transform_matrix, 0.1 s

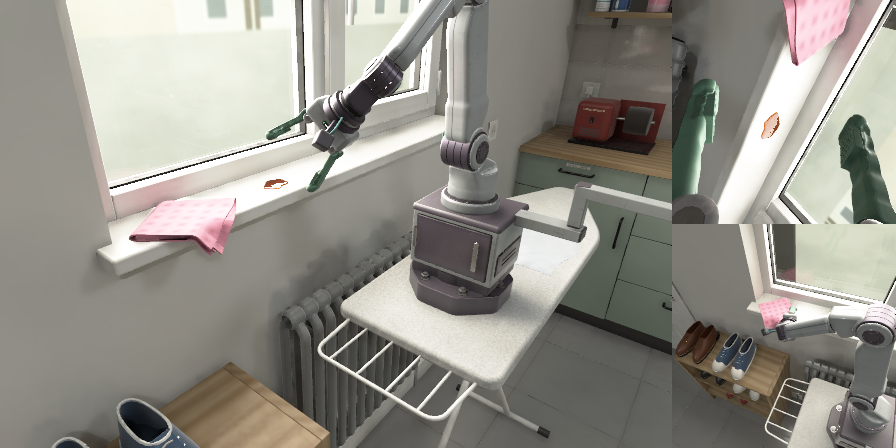R 351 -183 1246, 19 -70 -68, 17 -66 73, 100. Camera 898 375 1490, -69 -58 -43, -64 76 0
matrix: 0.967 0.167 0.191 0.351 0.253 -0.664 -0.703 -0.183 0.010 0.728 -0.685 1.246; gripper: 0.100

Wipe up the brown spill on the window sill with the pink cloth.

matrix: 0.955 0.173 0.240 0.375 0.296 -0.550 -0.781 -0.177 -0.004 0.817 -0.577 1.218
